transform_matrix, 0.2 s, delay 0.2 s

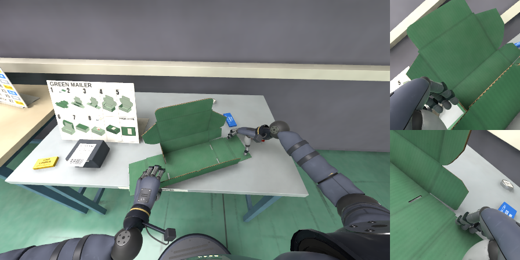R 526 -299 17, -6 25 -97, 90 42 6, 96, tips 17 -13 122, 21 106 124, 4 106 125, -13 107 121, -28 103 103. L 376 77 73, 59 -17 -79, -76 23 -61, 60, tips 15 -10 125, 21 -84 126, 4 -85 125, -13 -85 121, -28 -87 109. Base. Head -10 48. Camera 124 -11 623, 66 -12 -74, -17 -98 0
right matrix: -0.424 0.904 -0.055 0.526 0.871 0.424 0.248 -0.299 0.248 0.057 -0.967 0.017; gripper: 0.096; thumb: 0.017 -0.013 0.122; index: 0.021 0.106 0.124; middle: 0.004 0.106 0.125; ring: -0.013 0.107 0.121; little: -0.028 0.103 0.103
left matrix: -0.282 -0.760 0.586 0.376 -0.959 0.225 -0.170 0.077 -0.003 -0.610 -0.792 0.073; gripper: 0.060; thumb: 0.015 -0.010 0.125; index: 0.021 -0.084 0.126; middle: 0.004 -0.085 0.125; ring: -0.013 -0.085 0.121; little: -0.028 -0.087 0.109
base: 0.000 0.000 0.000
head: -0.174 0.839

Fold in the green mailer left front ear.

right matrix: -0.426 0.901 -0.079 0.522 0.866 0.432 0.251 -0.298 0.260 0.039 -0.965 -0.001; gripper: 0.089; thumb: 0.013 -0.007 0.123; middle: 0.003 0.098 0.126; little: -0.028 0.104 0.103
left matrix: -0.290 -0.736 0.611 0.376 -0.957 0.228 -0.180 0.085 -0.007 -0.637 -0.771 0.069; gripper: 0.059; thumb: 0.015 -0.009 0.125; index: 0.020 -0.085 0.126; middle: 0.004 -0.084 0.125
head: -0.173 0.838
